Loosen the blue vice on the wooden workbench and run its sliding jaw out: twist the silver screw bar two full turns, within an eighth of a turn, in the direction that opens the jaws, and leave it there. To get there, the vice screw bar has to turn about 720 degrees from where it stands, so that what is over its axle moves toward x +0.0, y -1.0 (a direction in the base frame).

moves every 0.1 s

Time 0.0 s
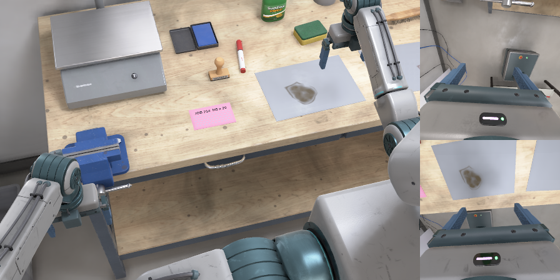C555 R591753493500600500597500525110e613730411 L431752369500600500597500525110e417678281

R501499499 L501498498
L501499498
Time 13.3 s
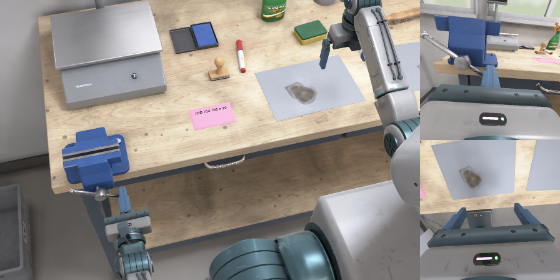C555 R592753493500600500597500525110e613730411 L443791414475499597597500525000e483757281

L477532491
L470525490
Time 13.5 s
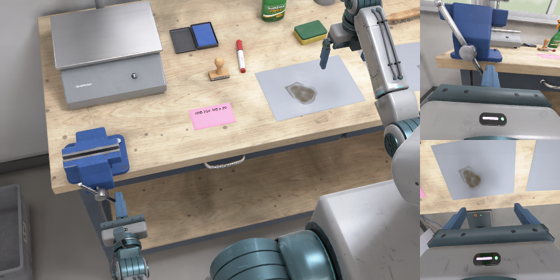C555 R592753494500600500597500525110e613730411 L439796413475499597597500525000e482758283

L465518490
L463508490
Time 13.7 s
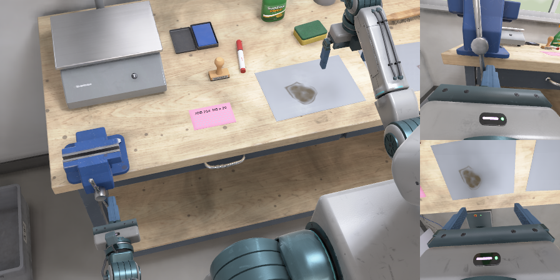C555 R592753494500600500597500525110e613730411 L434798412475499597597500525000e479757284

L462501489
L463493489
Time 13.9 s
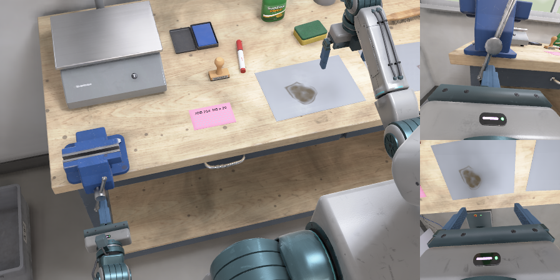C555 R592753494500600500597500525110e613730411 L428798410476499597597500524000e476756285

R500499499 L465486490
L469478490
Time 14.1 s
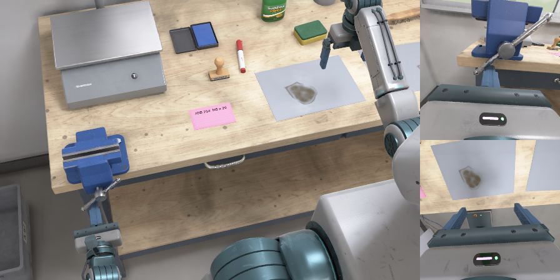C555 R592754494500600500597500525110e613730411 L423796409475500597597500525000e472754284

L475471490
L482465492
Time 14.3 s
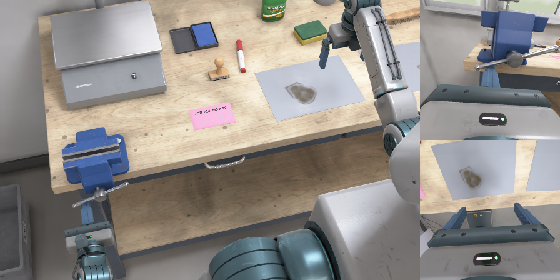C555 R591754494500600500597500525110e613730411 L418792407475500597597500525000e468751282

L490460494
L498459497
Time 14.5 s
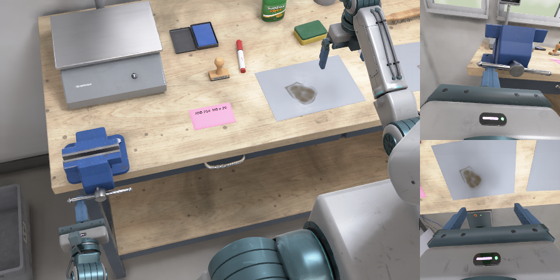C555 R591753494500600500597500525110e613730411 L417786407475500597597500525000e464748279

L505459499
L513462502
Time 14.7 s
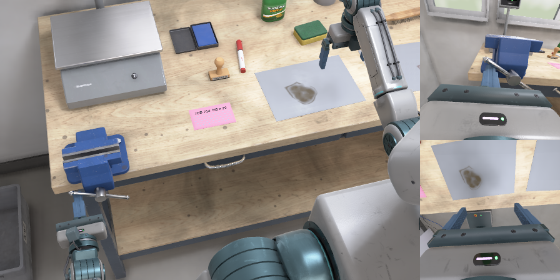C555 R591753494500600500597500525110e613730411 L417780407475501597597500525000e461745275

L520465505
L528470507
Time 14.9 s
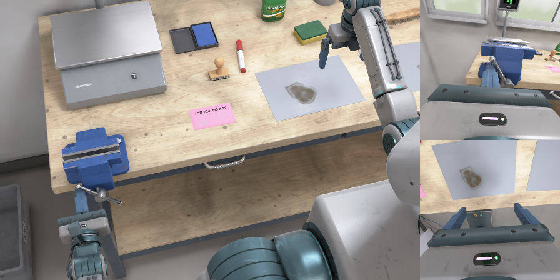C555 R591753493500600500597500525110e613730411 L420775407475501597597500525000e460743273

L534476509
L538484509
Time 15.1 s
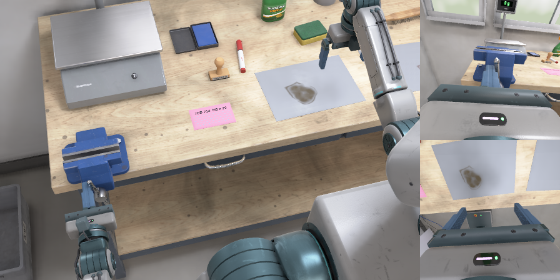C555 R591753493500600500597500525110e613730411 L425772409475500597597500525000e461744272

L540491508
L540500507
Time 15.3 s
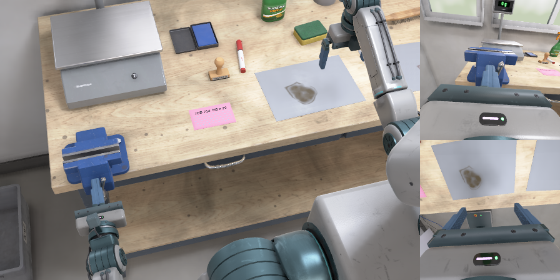C555 R591753494500600500597500525110e613730411 L431771410475500597597500525000e465746272

L539507507
R502499499 L533513506
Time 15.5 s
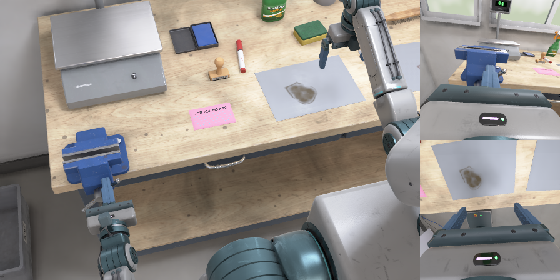C555 R591753493500600500597500525110e613730411 L437773412475500597597500525000e470749273

R502499499 L526517505
L519518503
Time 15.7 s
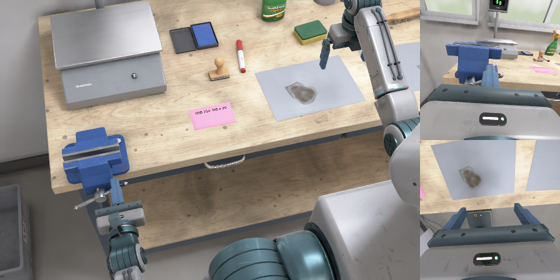C555 R592753493500600500597500525110e613730411 L441776413475499597597500525000e475752274

L513517500
L509514499
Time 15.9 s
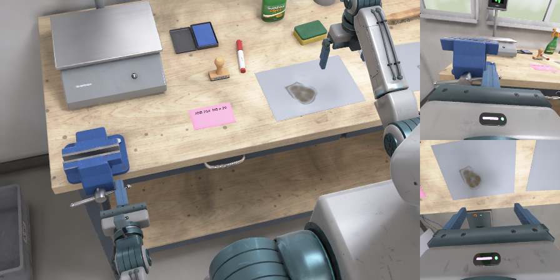C555 R592753494500600500597500525110e613730411 L443779413475499597597500525000e478754275

L506510499
L504506499
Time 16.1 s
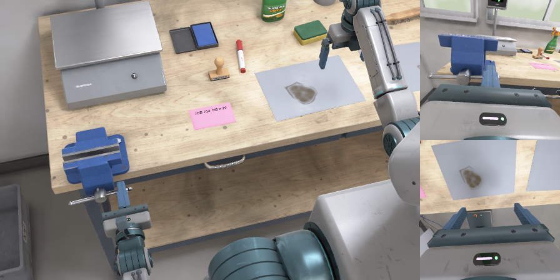C555 R591753494500600500597500525110e613730411 L444781413475500597597500525000e480755276

L503502499
R502499499
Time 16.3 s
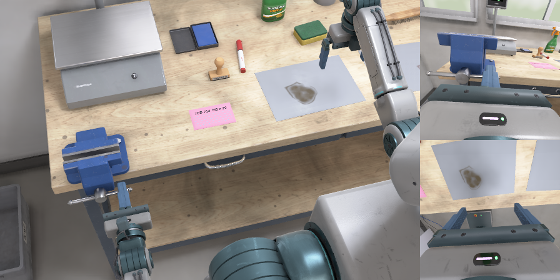C555 R591753493500600500597500525110e613730411 L444781413475500597597500525000e480755276

hold
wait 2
L501496498
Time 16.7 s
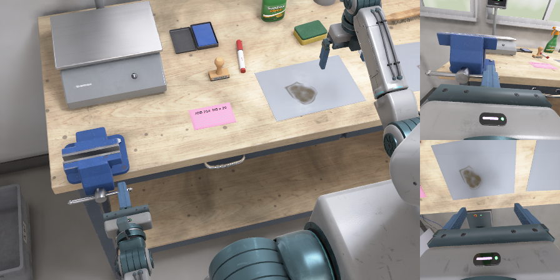C555 R591753493500600500597500525110e613730411 L444781413475500597597500525000e480755276

L502493497
L502489493
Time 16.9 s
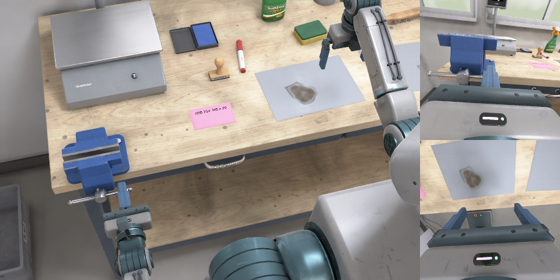C555 R591754494500600500597500525110e613730411 L444780413475500597597500525000e480755275

L503486489
L504485483
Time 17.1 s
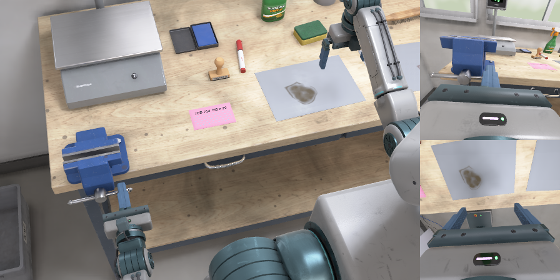C555 R591754494500600500597500525110e613730411 L445778411475500597597500525000e479754273

L505485479501500500540
L506487474500500500540
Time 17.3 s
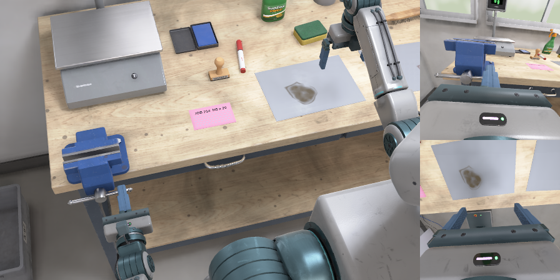C555 R591753493500600500597500525110e613730411 L445776407475500597597500525000e478752270

L507487472500500500540
L508488471500500500540
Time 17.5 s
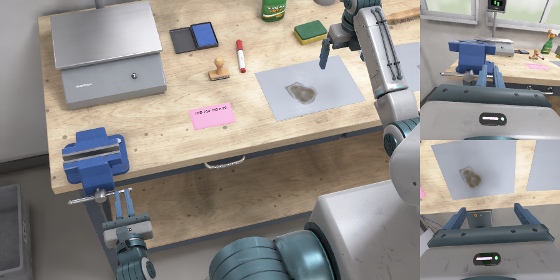C555 R591753493500600500597500525110e613730411 L446774403475500597597499525023e476749265

L508489471501500500540
L508491473501500500540
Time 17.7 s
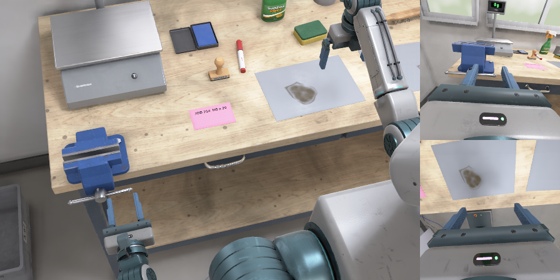C555 R591753493500600500597500525110e613730411 L448773398475500597597499525063e475746260

L508492475500500500540
L507491478500500501537
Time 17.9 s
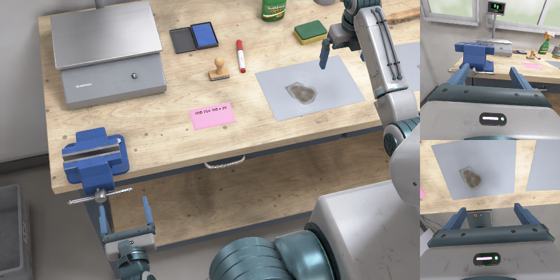C555 R591753493500600500597500525110e613730411 L449772394475500597597499525103e474743256

L507491481
L505493485
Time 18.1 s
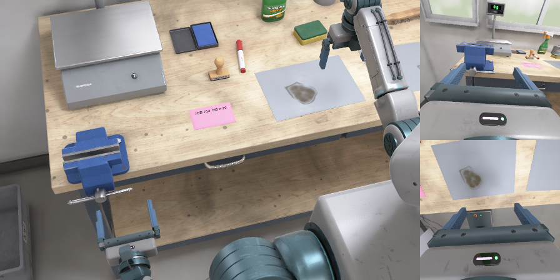C555 R591753493500600500597500525110e613730411 L450770391475500597597500525110e473741253

L504495489
L503497493
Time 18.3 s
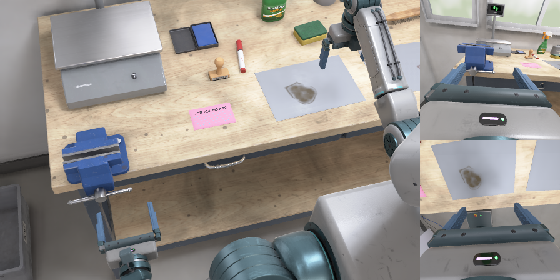C555 R591753493500600500597500525110e613730411 L450770389475500597597500525110e473739251

hold
hold
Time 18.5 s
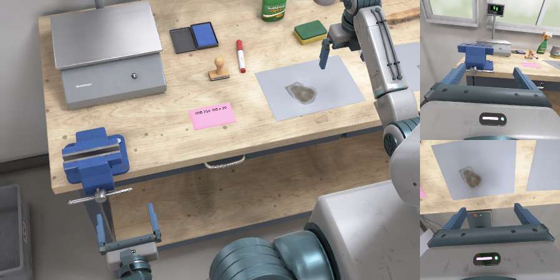C555 R591753493500600500597500525110e613730411 L450770389475500597597500525110e473739251

hold
hold
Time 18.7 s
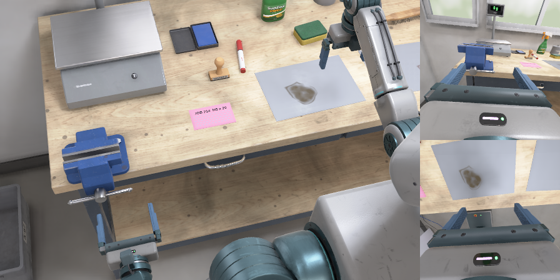C555 R591753493500600500597500525110e613730411 L450770389475500597597500525110e473739251

hold
hold
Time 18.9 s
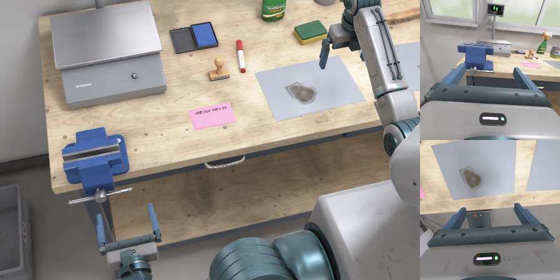C555 R591753493500600500597500525110e613730411 L450770389475500597597500525110e473739251

hold
hold
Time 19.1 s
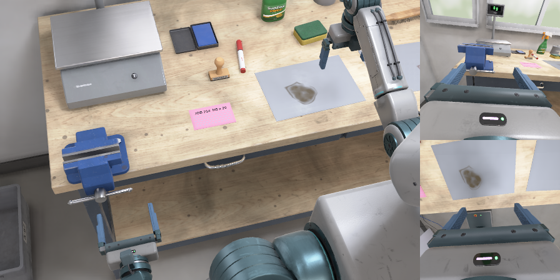C555 R591753493500600500597500525110e613730411 L450770389475500597597500525110e473739251

done
